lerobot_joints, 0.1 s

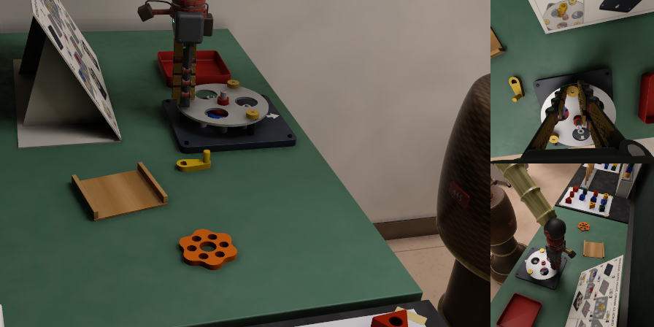R joints 25 41 20 67 0 51 165, 685 -297 79, 0 0 -100, -16 -99 0, 23. Torso joints 255. Camera 1029 952 693, -31 -80 -51, -95 31 9
{"j1.pos": 24.6, "j2.pos": 41.0, "j3.pos": 20.5, "j4.pos": 66.9, "j5.pos": 0.3, "j6.pos": 51.3, "j7.pos": 164.6, "grip.pos": 18, "t1.pos": 255.0}

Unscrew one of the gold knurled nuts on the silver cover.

{"j1.pos": 24.6, "j2.pos": 41.0, "j3.pos": 20.5, "j4.pos": 66.9, "j5.pos": 0.3, "j6.pos": 51.5, "j7.pos": 147.4, "grip.pos": 12, "t1.pos": 255.0}
